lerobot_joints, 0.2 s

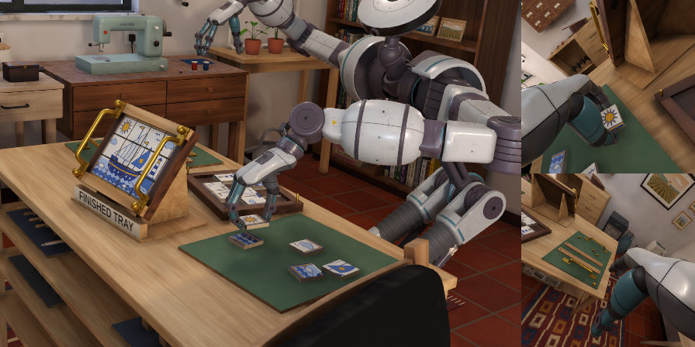R joints 13 91 57 123 95 -84 24, 560 -430 295, 0 0 -100, 98 21 0, 119, tips 21 -14 152, 30 130 154, 6 130 155. L joints 132 75 -96 111 63 -64 51, 756 429 62, 1 1 -100, -99 -14 -1, 54, tips 21 -21 153, 30 -95 155, 5 -96 154. Torso joints 286. Base. Camera 1341 1846 693, -37 -87 -32, -93 36 8
{"right_j1.pos": 12.8, "right_j2.pos": 90.9, "right_j3.pos": 57.4, "right_j4.pos": 123.1, "right_j5.pos": 95.0, "right_j6.pos": -84.2, "right_j7.pos": 23.8, "right_grip.pos": 100, "right_thumb_x.pos": 21.3, "right_thumb_y.pos": -13.5, "right_thumb_z.pos": 151.9, "right_index_x.pos": 29.9, "right_index_y.pos": 129.6, "right_index_z.pos": 153.6, "right_middle_x.pos": 5.7, "right_middle_y.pos": 130.3, "right_middle_z.pos": 154.5, "left_j1.pos": 132.3, "left_j2.pos": 74.6, "left_j3.pos": -96.4, "left_j4.pos": 110.9, "left_j5.pos": 62.9, "left_j6.pos": -63.8, "left_j7.pos": 51.0, "left_grip.pos": 46, "left_thumb_x.pos": 21.3, "left_thumb_y.pos": -20.5, "left_thumb_z.pos": 153.2, "left_index_x.pos": 30.0, "left_index_y.pos": -95.1, "left_index_z.pos": 154.8, "left_middle_x.pos": 5.3, "left_middle_y.pos": -95.7, "left_middle_z.pos": 154.0, "t1.pos": 286.4, "forward.pos": 0.0, "left.pos": 0.0, "turn_left.pos": 0.0}

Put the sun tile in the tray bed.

{"right_j1.pos": 12.8, "right_j2.pos": 90.9, "right_j3.pos": 57.4, "right_j4.pos": 123.1, "right_j5.pos": 95.0, "right_j6.pos": -84.2, "right_j7.pos": 23.8, "right_grip.pos": 100, "right_thumb_x.pos": 21.3, "right_thumb_y.pos": -13.4, "right_thumb_z.pos": 152.0, "right_index_x.pos": 30.0, "right_index_y.pos": 129.5, "right_index_z.pos": 153.6, "right_middle_x.pos": 5.7, "right_middle_y.pos": 130.2, "right_middle_z.pos": 154.5, "left_j1.pos": 131.7, "left_j2.pos": 75.7, "left_j3.pos": -95.6, "left_j4.pos": 111.5, "left_j5.pos": 67.2, "left_j6.pos": -59.7, "left_j7.pos": 42.0, "left_grip.pos": 33, "left_thumb_x.pos": 21.4, "left_thumb_y.pos": -26.3, "left_thumb_z.pos": 152.5, "left_index_x.pos": 30.0, "left_index_y.pos": -91.2, "left_index_z.pos": 154.5, "left_middle_x.pos": 5.7, "left_middle_y.pos": -93.6, "left_middle_z.pos": 153.5, "t1.pos": 286.0, "forward.pos": 0.0, "left.pos": -0.1, "turn_left.pos": 0.0}
